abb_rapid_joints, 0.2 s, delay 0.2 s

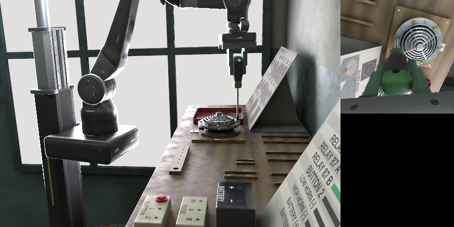R joints -3 35 60 0 85 61, 624 -35 220, 0 0 -100, -85 -52 0, 31. Torso joints 424. Base. Camera 893 -1253 378, -38 90 -23, 92 38 -4
MoveAbsJ [-3.0,34.9,60.0,0.2,84.9,61.4], vmax, fine, tool0;
g_MoveTo 31.4;
Set_torso [423.8];
Set_base [0.0,0.0,0.0];

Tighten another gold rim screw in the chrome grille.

MoveAbsJ [-3.0,35.4,59.5,0.1,84.9,112.2], vmax, fine, tool0;
g_MoveTo 21.5;
Set_base [0.0,-0.1,0.0];
